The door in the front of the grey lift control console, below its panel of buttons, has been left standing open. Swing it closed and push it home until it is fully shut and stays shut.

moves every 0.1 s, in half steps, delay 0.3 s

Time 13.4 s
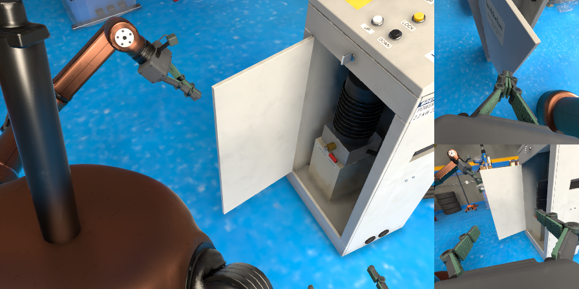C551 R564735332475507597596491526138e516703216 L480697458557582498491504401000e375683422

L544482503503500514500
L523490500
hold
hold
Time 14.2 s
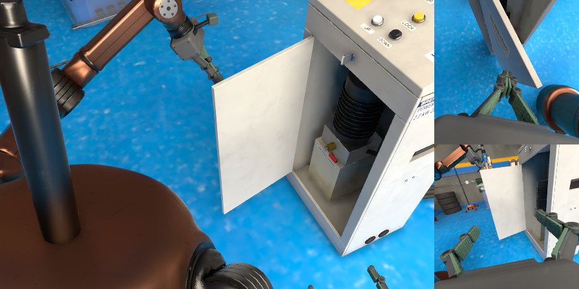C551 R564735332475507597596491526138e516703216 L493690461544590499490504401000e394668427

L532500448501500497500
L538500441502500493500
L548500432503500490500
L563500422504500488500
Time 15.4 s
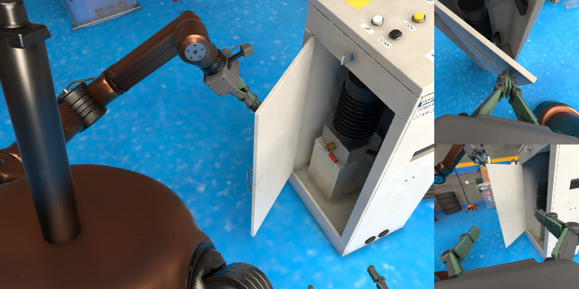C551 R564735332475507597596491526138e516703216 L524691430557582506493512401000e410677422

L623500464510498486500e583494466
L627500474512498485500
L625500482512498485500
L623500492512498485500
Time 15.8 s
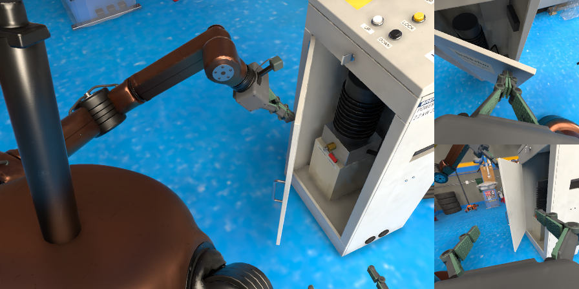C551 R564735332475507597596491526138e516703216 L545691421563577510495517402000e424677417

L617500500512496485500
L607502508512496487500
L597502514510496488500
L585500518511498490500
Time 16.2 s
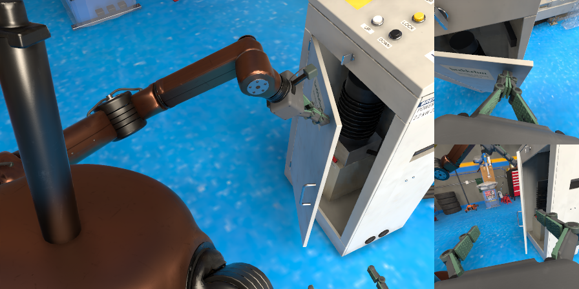C551 R564735332475507597596491526138e516703216 L566691419569571516498524403000e438674410

L573500520509498490500
L562498520509498490500
L551500518
L540500517506498494500
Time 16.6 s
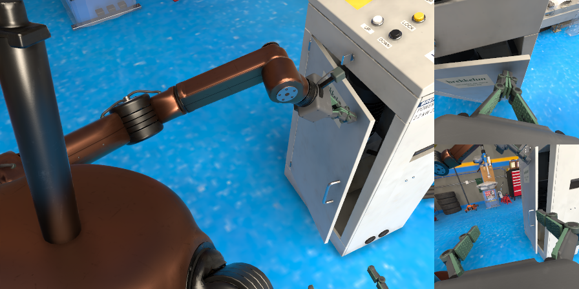C551 R564735332475507597596491526138e516703216 L582692421572566520500529404000e449669403

L531500516
L526498514505498496500
L521498512
L513500508
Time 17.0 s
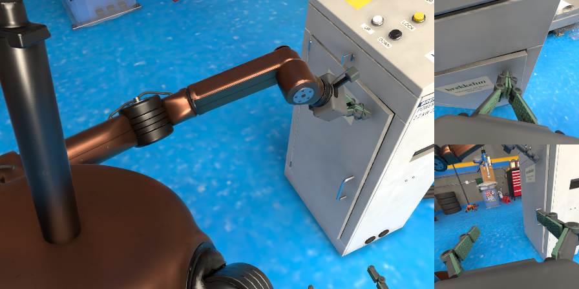C551 R564735332475507597596491526138e516703216 L590692423574563523502532405000e455665398

hold
hold
R500500500
hold
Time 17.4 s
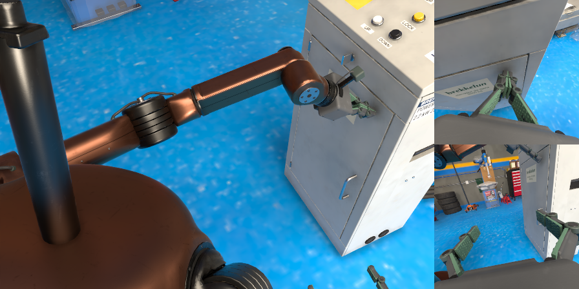C551 R564735332475507597596491526138e516703216 L592692424575562524503533406000e457663396

hold
L491498499499500498540
L472498493499500498540e470532524
L442498481499500498540
L414498469500500500540
L393500462500500500540
R500498500 L382502455501500502540
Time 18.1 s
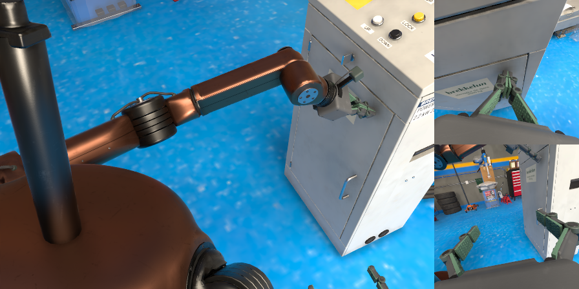C551 R564735332475507597596491526138e516703216 L590692424575562524503533406000e453668399

L384502457501500502540
L396502459499500503540
L418504468499500503540
L439504477499500503540
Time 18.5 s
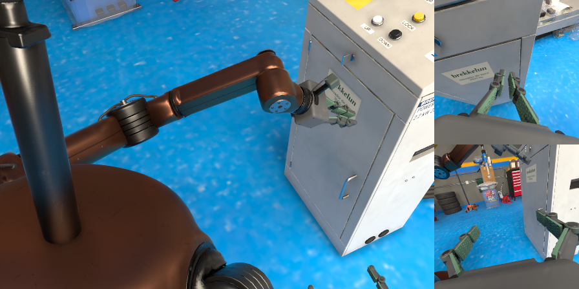C551 R564735332475507596596491526138e516703216 L572691417576561525504534406021e437678409

L464502488499500503540
L483500495499500503540
L495500498498500501540
L498498501500500500540
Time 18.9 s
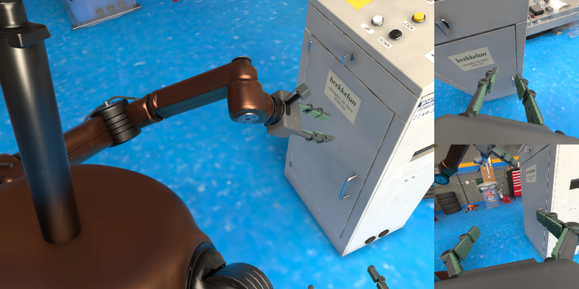C551 R564735332475507597596491526138e516703216 L559692412575561525504534406057e428682413

L498500501500500500540
L498498501500500500540
L500500500500500500540
L500500500500500500532
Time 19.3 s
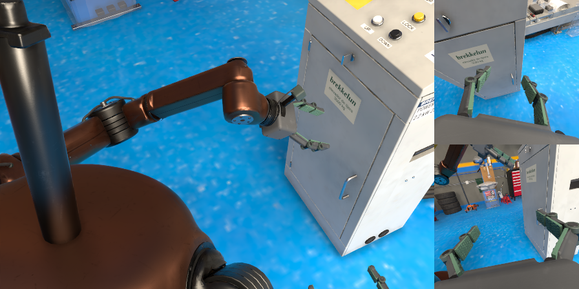C551 R564735332475507597596491526138e516703216 L558692411575561525504533406093e428682413

hold
hold
hold
hold
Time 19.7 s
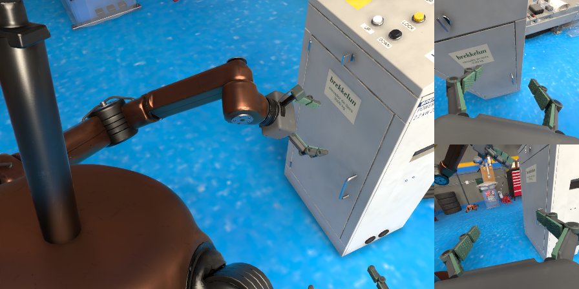C551 R564735332475507597596491526138e516703216 L558692412575561525504533406128e428682413

hold
hold
hold
hold
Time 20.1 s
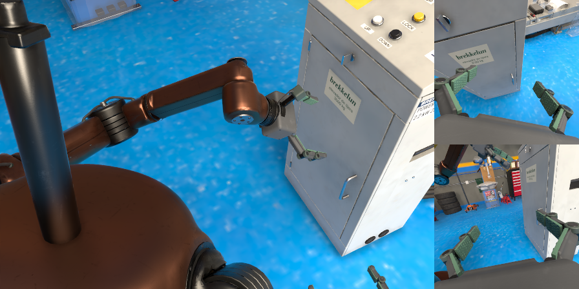C551 R564735332475507597596491526138e516703216 L558692412575561525504533406138e428682413

hold
hold
hold
hold
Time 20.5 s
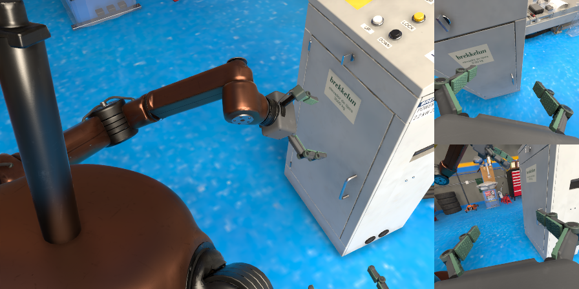C551 R564735332475507597596491526138e516703216 L558692412575561525504533406138e428682413

hold
hold
hold
hold
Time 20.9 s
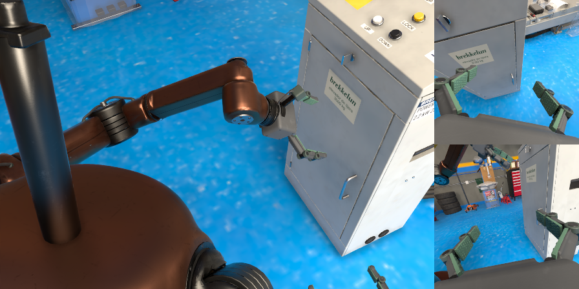C551 R564735332475507597596491526138e516703216 L558692412575561525504533406138e428682413

done
